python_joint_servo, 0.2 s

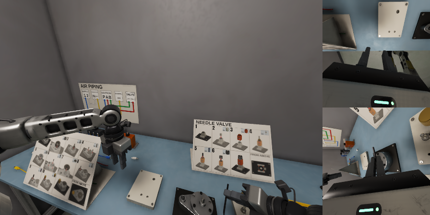R joints 59 47 -78 109 70 -32 59, 469 -36 141, 37 72 -59, 17 -67 -72, 4. L joints 104 86 -101 124 93 -92 38, 328 357 213, 0 0 -100, 0 -100 0, 35. Torso joints 469. Base. Camera 121 46 564, 82 47 -33, 49 -87 0
right.servo_j([1.022, 0.824, -1.365, 1.907, 1.221, -0.558, 1.022])
right.gripper.move(0.004)
left.servo_j([1.818, 1.508, -1.756, 2.166, 1.621, -1.610, 0.658])
left.gripper.move(0.035)
torso.move(0.469)
base.move(0.000, 0.000, 0.000)

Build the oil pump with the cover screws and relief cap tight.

right.servo_j([1.076, 0.903, -1.444, 2.018, 1.065, -0.632, 0.774])
right.gripper.move(0.000)
